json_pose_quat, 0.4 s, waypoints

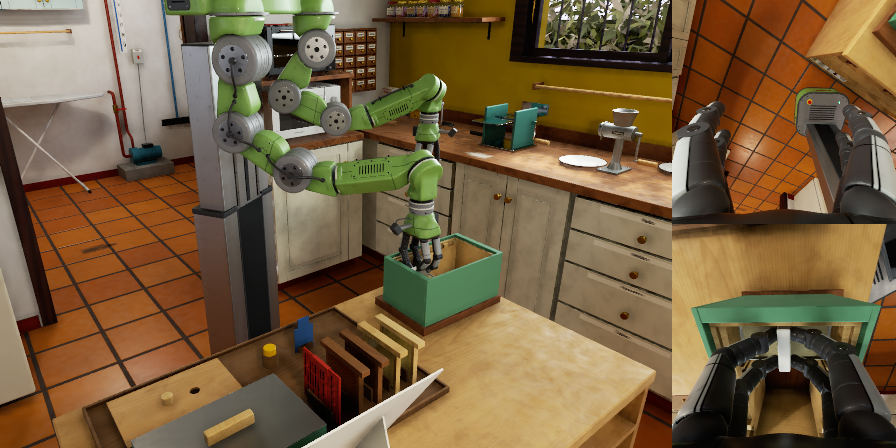R 509 -121 135, 4 -3 -100, -85 53 -5, 7, tips 18 -11 146, 18 12 146, -18 12 146, -18 -11 146. L 395 354 255, 0 0 -100, 0 -100 0, 126, tips 18 74 147, 18 -74 147, -18 -74 147, -18 74 147. Base. Camera 787 -1255 725, -38 85 -38, 92 40 -1
{"right": {"position": [0.509, -0.121, 0.135], "rotation": [0.009, -0.486, 0.874, -0.021], "gripper": 0.007, "thumb": [0.018, -0.011, 0.146], "index": [0.018, 0.012, 0.146], "middle": [-0.018, 0.012, 0.146], "ring": [-0.018, -0.011, 0.146]}, "left": {"position": [0.395, 0.354, 0.255], "rotation": [0.000, -1.000, 0.000, 0.001], "gripper": 0.126, "thumb": [0.018, 0.074, 0.147], "index": [0.018, -0.074, 0.147], "middle": [-0.018, -0.074, 0.147], "ring": [-0.018, 0.074, 0.147]}, "base": [0.000, 0.000, 0.000]}

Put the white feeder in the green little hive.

{"right": {"position": [0.509, -0.120, 0.136], "rotation": [0.010, -0.486, 0.874, -0.021], "gripper": 0.010, "thumb": [0.018, -0.013, 0.146], "index": [0.018, 0.013, 0.146], "middle": [-0.018, 0.014, 0.146], "ring": [-0.018, -0.013, 0.146]}, "left": {"position": [0.395, 0.355, 0.256]}}
